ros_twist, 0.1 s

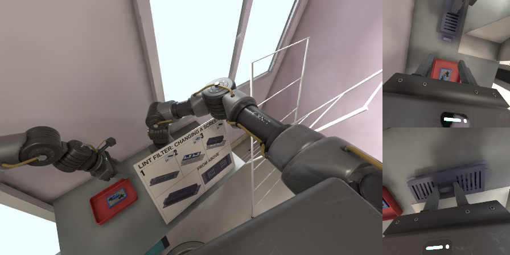R 561 -61 940, 9 2 -100, 28 -96 0, 35. L 510 119 1019, 12 -40 -91, -96 -28 0, 60. Base. Camera 124 -30 1591, 64 -26 -73, -38 -93 0

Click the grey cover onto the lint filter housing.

right_twist: {linear: {x: 0.007, y: 0.003, z: -0.037}, angular: {x: 0.00, y: 0.00, z: 0.00}}
right_gripper: {position: 0.000}
left_twist: {linear: {x: 0.000, y: 0.000, z: 0.000}, angular: {x: 0.00, y: 0.00, z: 0.00}}
left_gripper: {position: 0.060}
cmd_vel: {linear: {x: 0.000, y: 0.000}, angular: {z: 0.00}}
